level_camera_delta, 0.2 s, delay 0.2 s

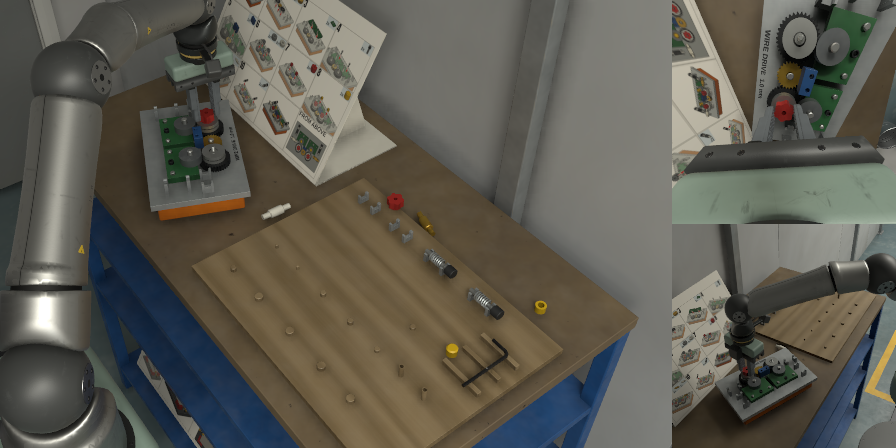R -233 943 1237, 0 100 0, -87 0 -50, 27. Base. Camera 1040, 0 71 71, 100 0 0

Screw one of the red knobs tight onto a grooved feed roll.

R500500499500500500515 B500500500
